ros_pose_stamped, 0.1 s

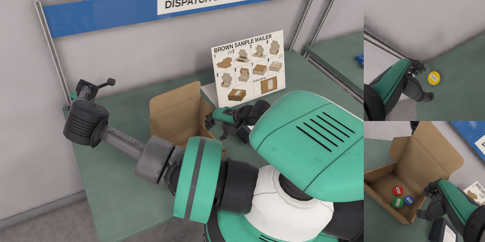R 354 170 1053, 4 7 -100, 53 84 8, 47, tips 15 16 124, 21 78 126, 4 78 125, -13 78 122, -28 80 109. L 432 721 956, 1 1 -100, -67 -75 -2, 69, tips 15 -5 124, 21 -88 125, 4 -89 125, -13 -89 122, -27 -88 109. Base. Camera -322 207 1834, 66 9 -74, 21 -98 7
right_pose: {position: {x: 0.3543, y: 0.1701, z: 1.0533}, orientation: {x: 0.276, y: 0.960, z: 0.042, w: 0.009}}
right_gripper: {position: 0.0466}
right_thumb: {thumb_x: 0.0151, thumb_y: 0.0161, thumb_z: 0.1244}
right_index: {index_x: 0.0207, index_y: 0.0777, index_z: 0.1256}
right_middle: {middle_x: 0.0040, middle_y: 0.0777, middle_z: 0.1251}
right_ring: {ring_x: -0.0127, ring_y: 0.0782, ring_z: 0.1220}
right_little: {little_x: -0.0275, little_y: 0.0803, little_z: 0.1090}
left_pose: {position: {x: 0.4318, y: 0.7206, z: 0.9557}, orientation: {x: -0.934, y: 0.356, z: -0.002, w: 0.008}}
left_gripper: {position: 0.0689}
left_thumb: {thumb_x: 0.0149, thumb_y: -0.0049, thumb_z: 0.1243}
left_index: {index_x: 0.0210, index_y: -0.0885, index_z: 0.1253}
left_middle: {middle_x: 0.0044, middle_y: -0.0890, middle_z: 0.1249}
left_ring: {ring_x: -0.0129, ring_y: -0.0893, ring_z: 0.1217}
left_little: {little_x: -0.0271, little_y: -0.0884, little_z: 0.1094}
base: {forward: 0.0000, left: 0.0000, turn_left: 0.000}

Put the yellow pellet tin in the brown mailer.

right_pose: {position: {x: 0.3548, y: 0.1701, z: 1.0534}, orientation: {x: 0.277, y: 0.960, z: 0.041, w: 0.008}}
right_gripper: {position: 0.0468}
right_thumb: {thumb_x: 0.0152, thumb_y: 0.0157, thumb_z: 0.1244}
right_index: {index_x: 0.0207, index_y: 0.0775, index_z: 0.1256}
right_middle: {middle_x: 0.0040, middle_y: 0.0779, middle_z: 0.1252}
right_ring: {ring_x: -0.0127, ring_y: 0.0780, ring_z: 0.1220}
right_little: {little_x: -0.0275, little_y: 0.0802, little_z: 0.1090}
left_pose: {position: {x: 0.4466, y: 0.7285, z: 0.9458}, orientation: {x: -0.943, y: 0.333, z: -0.003, w: 0.010}}
left_gripper: {position: 0.0680}
left_thumb: {thumb_x: 0.0149, thumb_y: -0.0056, thumb_z: 0.1243}
left_index: {index_x: 0.0210, index_y: -0.0889, index_z: 0.1253}
left_middle: {middle_x: 0.0045, middle_y: -0.0891, middle_z: 0.1249}
left_ring: {ring_x: -0.0129, ring_y: -0.0897, ring_z: 0.1217}
left_little: {little_x: -0.0276, little_y: -0.0915, little_z: 0.1081}
